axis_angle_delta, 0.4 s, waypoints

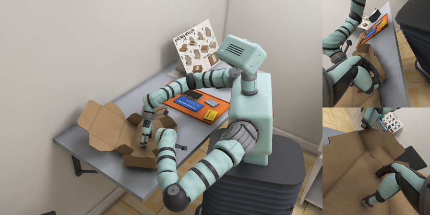R 487 10 14, 1 1 -100, 7 100 1, 70, tips 12 -2 104, 17 81 105, 3 80 105. L 356 107 58, 0 0 -100, -19 98 0, 0, tips 12 -36 90, 16 -42 91, 6 -38 52. Base. Camera 133 1171 1098, 19 -79 -59, -97 -24 0

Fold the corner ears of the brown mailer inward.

right position: 0.0 -0.1 -1.1; rotation: -0.82 0.57 -0.08 0.9; gripper: 7.7; thumb: 0.2 -0.1 0.1; index: 0.0 0.0 0.0; middle: 0.0 1.0 0.1
left position: 3.5 0.4 1.4; rotation: 0.13 0.18 0.98 0.1; gripper: 0.0; thumb: 0.5 -1.4 -0.8; index: 0.3 1.3 -0.9; middle: 0.0 0.0 0.1
base: 0.0 0.0 0.0
